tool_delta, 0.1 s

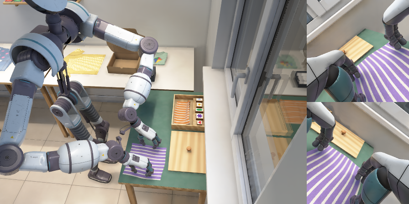R -129 1224 684, 0 100 -1, 99 0 -11, 46, tips 21 25 153, 30 91 154, 6 91 155. L -88 1226 860, 1 100 1, -96 1 28, 46, tips 21 -25 153, 29 -92 154, 6 -91 154. Camera 1270, -4 71 71, 100 5 0

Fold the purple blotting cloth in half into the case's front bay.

R501501504500500500499t500501500i500500500m500500500 L500501503500500500499t500500500i500500500m500500500
